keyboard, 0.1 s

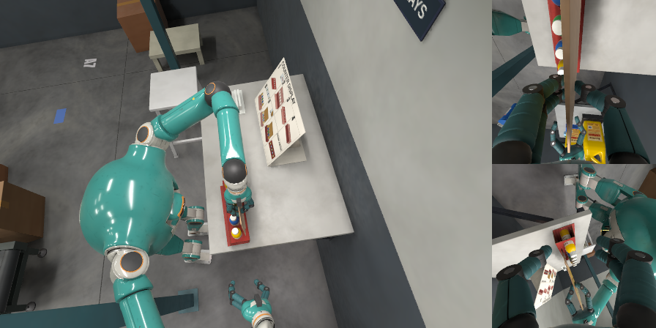R -78 936 0, -37 72 59, -93 -34 -16, 67, tips 0 -43 145, 12 41 147, -12 41 147. L -91 884 243, -2 97 -23, 99 5 14, 0, tips 0 7 144, 12 -7 145, -12 -7 146. Base. Camera 1928, -7 90 44, 100 8 0

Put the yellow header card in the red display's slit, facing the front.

L> a1 w3
